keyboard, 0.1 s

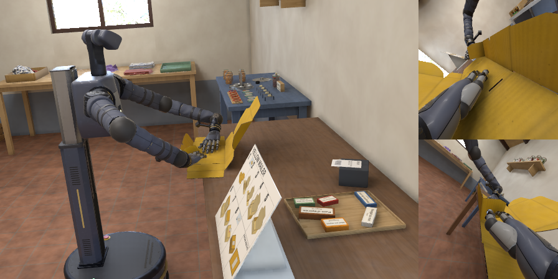R -128 742 1820, 11 92 38, 27 -39 88, 42, tips 59 94 70, 27 144 97, 8 158 95, -18 145 97, -40 123 85. L -45 779 2139, -5 95 -31, 20 31 93, 30, tips 56 -104 74, 27 -144 95, 4 -154 102, -17 -145 98, -40 -123 85. Base. Camera 1517, -2 31 95, 100 6 0

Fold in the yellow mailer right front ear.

R> d6 w7 k1 q2 x6 middle -4 -4 4 L> x15 index -1 1 4 ring 0 0 -1
